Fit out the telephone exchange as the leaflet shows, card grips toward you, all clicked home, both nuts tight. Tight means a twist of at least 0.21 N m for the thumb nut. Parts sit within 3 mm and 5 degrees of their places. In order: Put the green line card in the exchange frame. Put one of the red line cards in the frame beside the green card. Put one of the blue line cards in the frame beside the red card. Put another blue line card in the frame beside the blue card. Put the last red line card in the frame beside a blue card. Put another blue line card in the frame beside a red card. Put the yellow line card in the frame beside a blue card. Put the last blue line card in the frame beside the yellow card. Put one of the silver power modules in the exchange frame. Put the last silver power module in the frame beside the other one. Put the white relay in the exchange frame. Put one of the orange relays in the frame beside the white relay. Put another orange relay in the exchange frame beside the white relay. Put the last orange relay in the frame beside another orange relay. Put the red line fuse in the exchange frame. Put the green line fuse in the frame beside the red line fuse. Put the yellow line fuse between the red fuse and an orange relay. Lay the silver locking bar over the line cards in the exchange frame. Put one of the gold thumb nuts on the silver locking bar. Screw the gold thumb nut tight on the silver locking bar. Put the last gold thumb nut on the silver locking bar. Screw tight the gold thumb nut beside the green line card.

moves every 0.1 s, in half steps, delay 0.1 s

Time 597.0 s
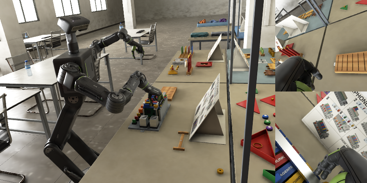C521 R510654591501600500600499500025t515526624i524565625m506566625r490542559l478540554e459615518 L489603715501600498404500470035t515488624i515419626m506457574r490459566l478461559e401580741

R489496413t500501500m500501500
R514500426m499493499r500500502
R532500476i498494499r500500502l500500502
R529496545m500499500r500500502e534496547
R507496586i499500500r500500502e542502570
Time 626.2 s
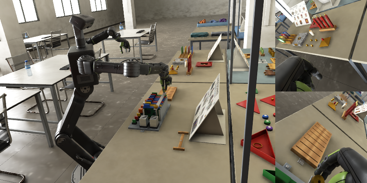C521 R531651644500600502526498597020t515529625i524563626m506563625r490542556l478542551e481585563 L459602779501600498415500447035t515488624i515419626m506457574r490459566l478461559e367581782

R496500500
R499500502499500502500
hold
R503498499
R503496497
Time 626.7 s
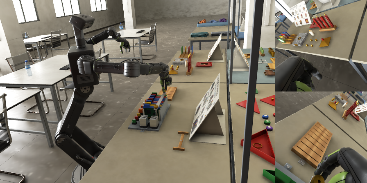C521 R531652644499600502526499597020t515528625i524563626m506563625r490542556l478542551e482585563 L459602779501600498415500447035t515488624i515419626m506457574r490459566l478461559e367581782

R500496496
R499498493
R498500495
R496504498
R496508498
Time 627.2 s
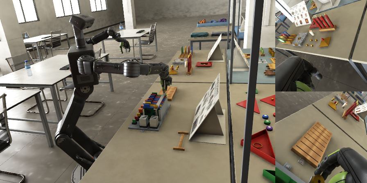C521 R531652644499600502526499597020t515529625i524563626m506563626r490542556l478542551e482585563 L459602779501600498415500447035t515488624i515419626m506457574r490459566l478461559e367581782

R498508499
hold
R499500497
hold
hold
R499500497498524499500e501474498
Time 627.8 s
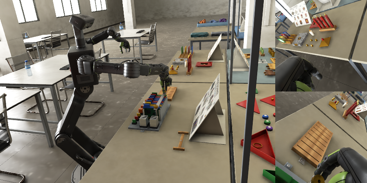C521 R531653644499600502528499596019t515529625i524563626m506563625r490542556l478542551e482586563 L459602779501600498415500447035t515488624i515419626m506457574r490459566l478461559e367581782

R499500497498548499500e500444500
R499500497500556500500
R499500497500554500500i498491497r499501500e500466504
R497500497500552500500e499502497
R497500497500552500500e499530493
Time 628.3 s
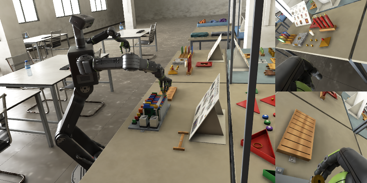C521 R531653644500600501567499574019t514529625i524563625m506563625r490543556l478542551e481577563 L459602779501600498415500447035t515488624i515419626m506457574r490459566l478461559e367580782

R499502497498566499500e503548499
R500500496498582499500
R500500496500588500500
R499500497500586500500
R499500497498560499500
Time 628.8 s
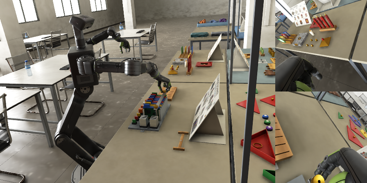C521 R531653644501600501599499511019t515528625i524563625m506563625r489543556l478542551e484585569 L459602779501600498415500447035t515488624i515419626m506457574r490459566l478461559e368581782

R500500496497526501500
Rt504518494
hold
R498500495500500500500t503516496i499493498m500492497
R490500483t500507499i499497499m500497499
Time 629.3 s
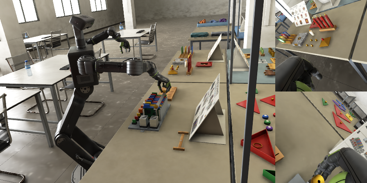C521 R531653644501600500600499500020t517528625i524563625m506562625r489543556l478542551e485586572 L459602779501600498415500447035t515488624i515419626m506457574r490459566l478461559e368581782

R480500461t499500500i500501500m500501500
R494500458t497496500i499500500m500503500
R520500478i499497499
R530498528t499497500m500504500e515496537
R515498578m500502500r500498504l500500503e527500579
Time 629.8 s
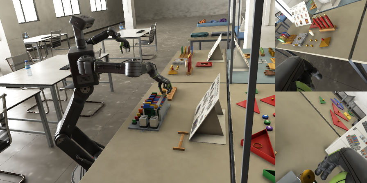C521 R534654642500600499600500499028t510523625i524566625m506566625r489543556l478542551e484586570 L459602778501600499415500447035t515488624i515419626m506457574r490459566l478461559e367581782

R488498575t500501500r500499504l501498505e520502565
R463498541t509508500
R462502473r500500502l500500502
R480496418t501502500r500500502l500500502
R510498415
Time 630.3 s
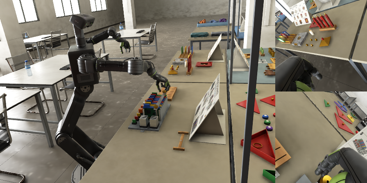C521 R529653644501600500600499500030t516527625i525571626m507573627r490541561l478541556e485586570 L459603780501600498415500447035t515488624i515419626m506457574r490459566l478461559e367579782

R531500452m499492498r500500502
R532498522m500498500r500500502l500500501e516496539
R516496581r500500502e527498574
R487496577m500501500l500500501e520500561
R463494541t510507500r500499501
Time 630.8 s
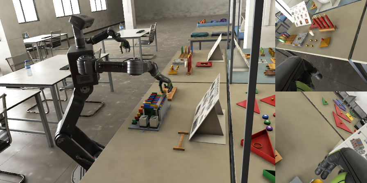C521 R531653650500600500600500500026t514525625i524566625m506566625r490541564l478540558e487586577 L459603779501600498415500447035t515488624i515419626m506457574r490459566l478461559e367580782

R463500474t504505499
R480498418t501501500r500499501l501499501
R507500416m500496499
R531502452t499500500m500492498
R532500522i499495499m500498500e514498534
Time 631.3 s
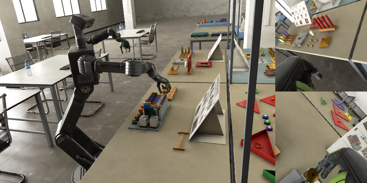C521 R533653638501600500600499499024t515527625i524566625m506566625r490540565l479539559e483586567 L459602778501600499415501447035t515488624i515419626m506457574r490459566l478461559e367581782

R516498581i500499500e527500579
R487498577m500501500e520504565
R462496543t511507500i500501500e507500525
R464502472e491498466
R483496417t501501500r500500501e475494424
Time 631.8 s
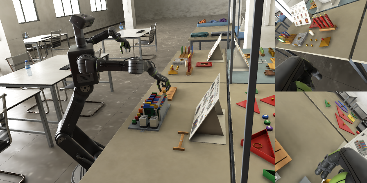C521 R529654649501600500600499500026t516527624i524566625m507570626r490540565l479539559e486585575 L459603780501600498415500447035t515488624i515419626m506457574r490459566l478461559e367580782

R509498417e477496436
R529500456i499495499m499492498e493498482
R530500521m500498500e513502531
R516498576e526504572 Le502500501
R486498574
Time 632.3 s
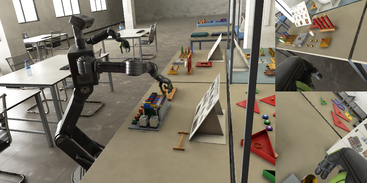C521 R533654647500600500600500500031t510520625i524566625m507566626r490540566l479539559e486586574 L459602779501600499415500447035t515488624i515419626m506457574r490459566l478461559e367581782

R463492541
R462500473t503505499
R480496418t501501500
R510498415e477492436
R531502452m498490497e493494482
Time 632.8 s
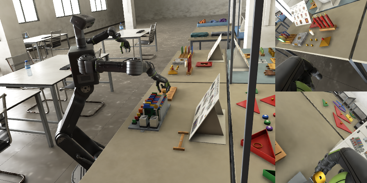C521 R530654638501600500600499500025t515527625i524568625m507567626r490540566l479539559e483585567 L459602779501600499415500447035t515488624i515419626m506457574r490459566l478461559e367580782

R531500520i498494499m499498499e513500536 Le502498501
R515498578i500499500e527506579
R487500577m500501500e520506561
R465494542t507507499e507498520
R464498472e491500470
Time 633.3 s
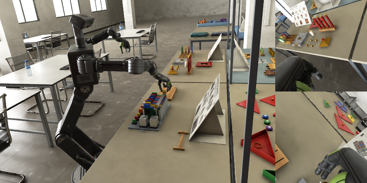C521 R529654650500600500600500500024t515527624i524566625m506567625r490540566l479539559e487586577 L459603780501600498415500447035t515488624i515419626m506457574r490459566l478461559e367581782

R480494418t500501500e476494429
R508500414e477494436
R531504452m499491498e493500482
R532500522i498494499m500498500e514502534
R516496581i499499500e527504579
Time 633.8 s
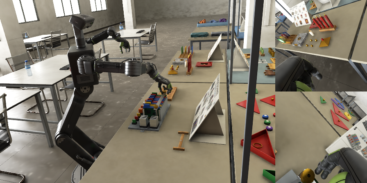C521 R533654642500600500600500499026t510525625i524566625m506566625r490540566l479539559e484585570 L459602778501600499415500447035t515488624i515419626m506457574r490459566l478461559e367580782

R485500576m500501500e520508565
R465494542t510506500e507502525
R465502474e492498473
R480498418t501501500e477492427
R508498414t499500500
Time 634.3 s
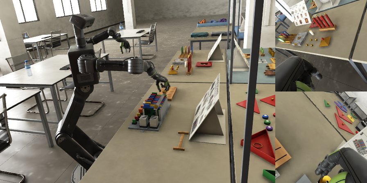C521 R529653642501600500600499500029t516527625i525573627m506570626r490540566l479539559e485584571 L459603780501600498415500447035t515488624i515419626m506457574r490459566l478461559e367580782

R531502452m499491498
R534496523i499494499m500498500
R517498579i500499500
R487498577
R463498541t510508500e507500525
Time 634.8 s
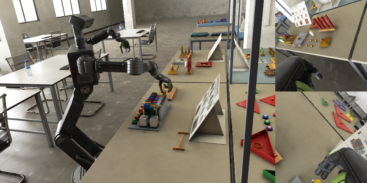C521 R532653649500600500600500500028t512523625i523566626m506566626r490540566l479539559e487586577 L459602779501600499415500447035t515488624i515419626m506457574r490459566l478461559e367581782

R463500474e492492473
R481498416e475490424
R508500414
R528502453t499500500i499496499m499492497
R530496521i499495499m500499499
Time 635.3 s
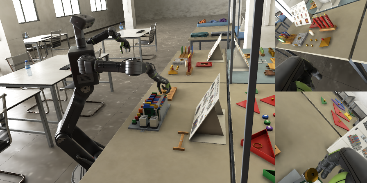C521 R532654638501600500600499500024t515528625i524567626m506566625r490540566l479539559e483585567 L459602778501600499415500447035t515488624i515419626m506457574r490459566l478461559e367580782

R515496578i500499500
R487496577e520500561
R462496543t510506500e508496527
R465498474t505505499e491498470
R482498419t501501500e477492427
